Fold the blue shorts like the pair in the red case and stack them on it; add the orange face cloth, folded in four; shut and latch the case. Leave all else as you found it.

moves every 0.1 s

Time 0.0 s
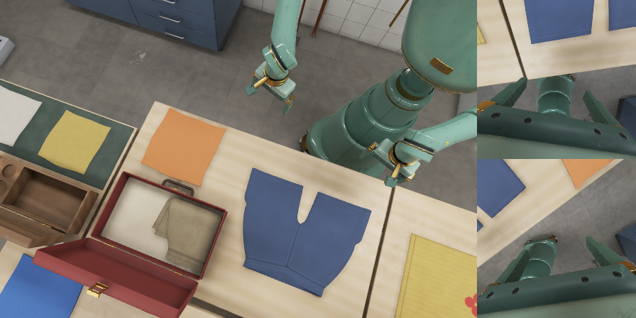C573 R525711364500600500426500567110e544643433 L608724312500600501426499567110e674680340

hold
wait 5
Le501503497
Le506502484
L500499500e511498471
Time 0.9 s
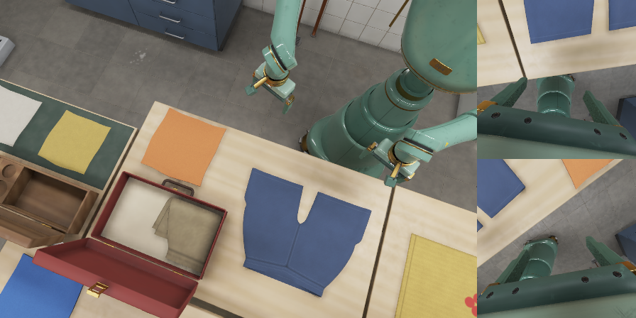C573 R525711365500600500426500567110e543644433 L608724312500600501426499567110e675681337

Le512493465
R501499500 Le511491463
Le509488462
Le507484462
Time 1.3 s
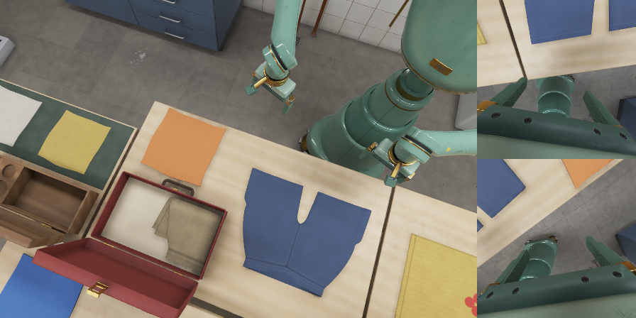C573 R525711364500600500426500567110e543644433 L608724312500600500426499567110e679677321

Le505481463
Le503479465
Le500477468
R504498499500499500460 L501498498500499500460e500478473
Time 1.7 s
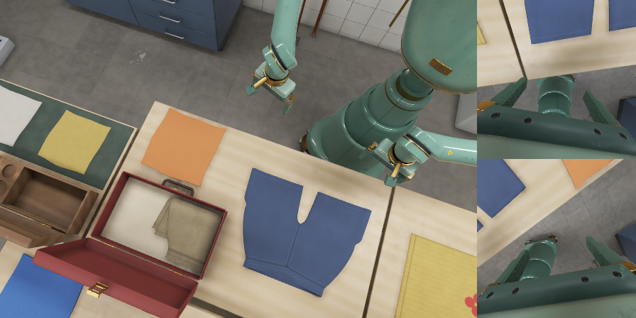C573 R525711364500600500426500567110e543644433 L608724312500600500426500567110e680669307

R513496495500498500460 L502494494499498501460e502486483
R523493491500496500460 L503491491498497502460
R529490489500495500470 L503489488497495502470
R532489488500495500500 L502487486497495501500
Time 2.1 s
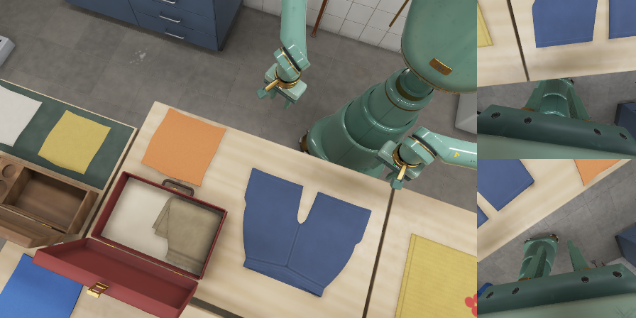C573 R533708361500600500423500563040e543644432 L609721308498600497423500563040e682664301

R535488488500495500500 L502487485496495501500
R537487486500494500500 L503488484496494502500
R538488485500493500500 L504487483496493502500
R539488484500493499500 L504486481495493502500
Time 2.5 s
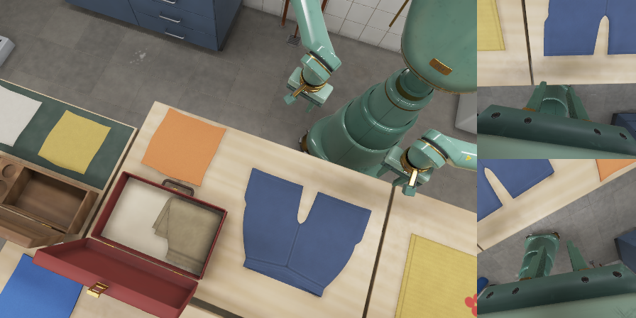C573 R549703355499600499417500556040e544643427 L610715301496600491417502556040e684662298

R540489484501493499500 L504485481494493502500
R541489484500493500500 L504484481494493502500
R544489484500492500500 L503483481495493502500
R546488483500492499500 L503482480495493502500
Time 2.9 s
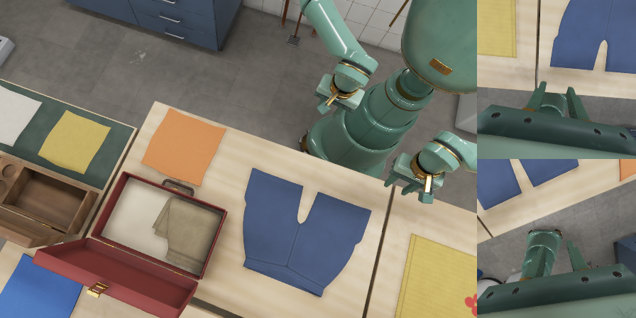C573 R567698348500600500411500547040e545643417 L611708292494598482411503546040e686659295

R547487483500493499500 L504482480494492502500
R547487483500493500500e513498466 L505482480494492502500
R547487483500492500500e515498465 L505483479494493502500
R548487483500492500500e517496463 L504483479494493502500
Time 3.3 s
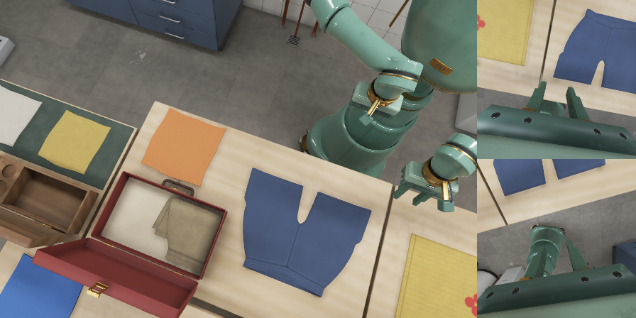C573 R588693340500600500407500536040e551642402 L613700283493596473407504536040e688655291

R547486483500492500500e520493462 L504484480495492502500
R545486483500492499500e522492465 L503483480495492502500
R545487484500492499500e524493467 L503483480494493502500
R543488485500493500500e525493469 L503484482494493502500
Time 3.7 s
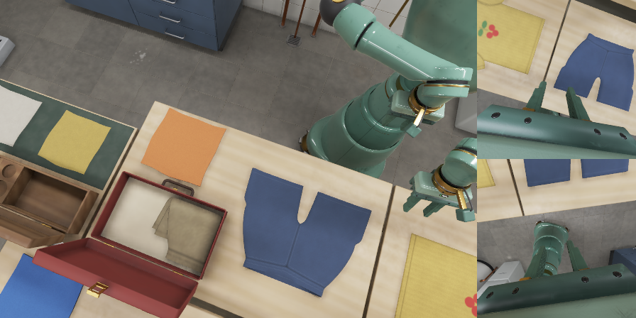C573 R608687332500600500403500525040e560639386 L614693274494593465403503524040e689652289

R542488485500493500500e527493470 L503484482495493502500
R539487485500493500500 L503484482495493502500
R537487486499494499500 L504485483495494502500
R535488488499494499500 L504485485495495502500
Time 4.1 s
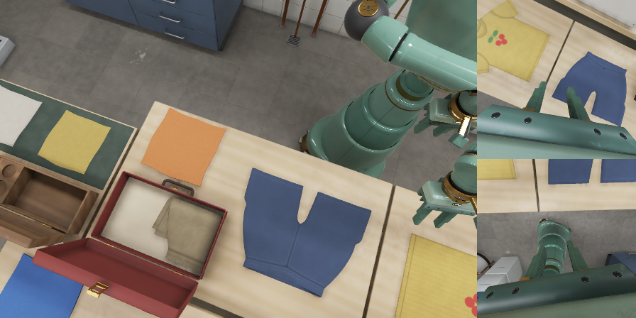C573 R625682325500600500401500515040e572635373 L616687266495590457401501514040e689649287

R533490489500494500500 L503486487496495502500
R529493490500495500500e525497485 L503488488496495501500
R526493490499496500500e523498488 L504489488496495501500
R521494492499497499500e519498491 L503491491497496501500
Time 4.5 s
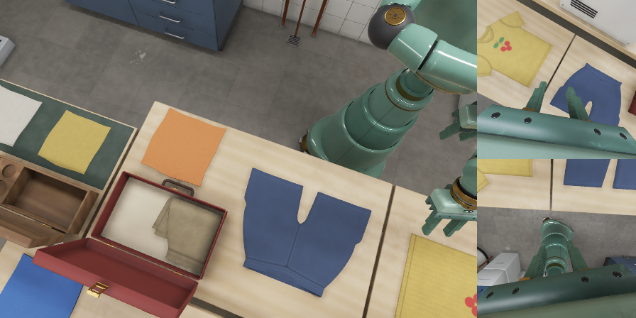C573 R638678320500600500400500507040e583632366 L617681260496587451400499506040e690647285

R511496496 L501495496
R503499500500499500500 L500499499
hold
hold
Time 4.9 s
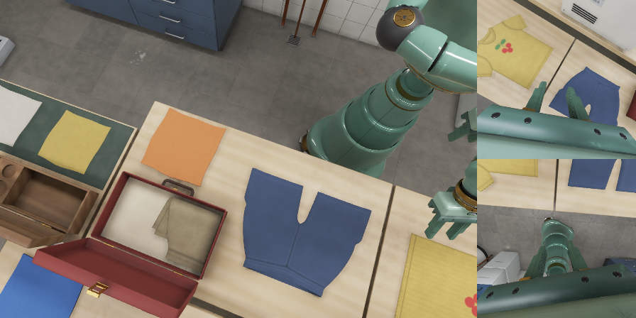C573 R641677319500600500400500505040e586631365 L617680259497587450400499505040e690646285

R500500500
R500502499e497496498 L500504500e500505500
R500507499e495493497 L500509500e500510500
R500513500e495497496 L499514500e500515500
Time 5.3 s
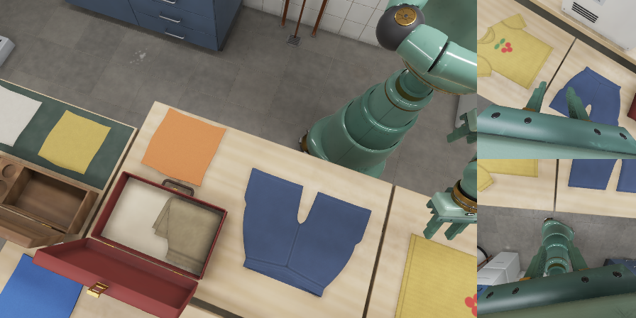C573 R641679319500600500400500505040e585630364 L617682259497587450400499505040e690648285

R500517500e495502497 L499517500e499519499
R500520501e496507497 L500521500e500523499
R500523501e496511497 L500524500e501524500
R500525500e497513497 L501526501e501524500
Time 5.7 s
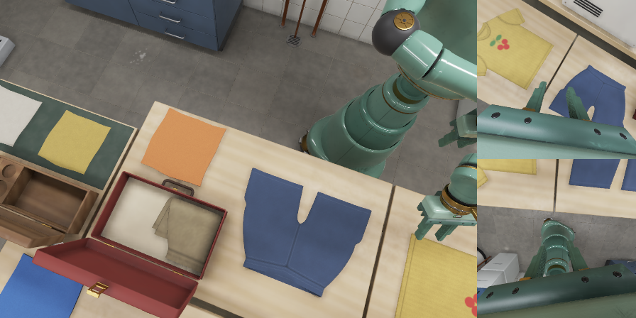C573 R641688319500600500400500505040e583633362 L617692259497587450400499505040e690658285

R500522500e497512497 L500521501e500522499
R500521500e497513497 L500520500e500522498
R500521500e497515497 L500521500e500522498
R500519501e497515497 L500520500e500522498
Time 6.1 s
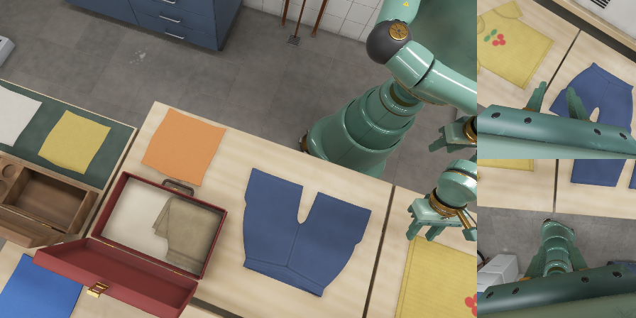C573 R641699319500600500400500505040e582639361 L617702259497587450400499505040e690668284

R500519501e497514497 L500519500e499521498
R501519500e498514497 L500520501e499521497
R501520500500500499500e498515496 L500520501e499521497
R500522501e497516496 L500522500e500522497
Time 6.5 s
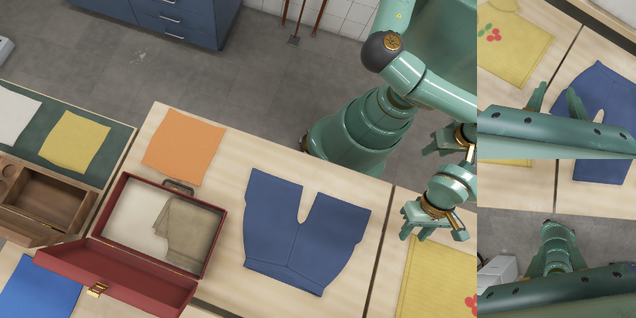C573 R641707319500600500400500505040e581645359 L617711259497587450400499505040e689677283

R500520501e498516496 L500520500e499522497
R500519500e499515496 L500520501e499521497
R500519500e499514496 L500519500e500520496
R500520501e498515495 L501520500e500521496
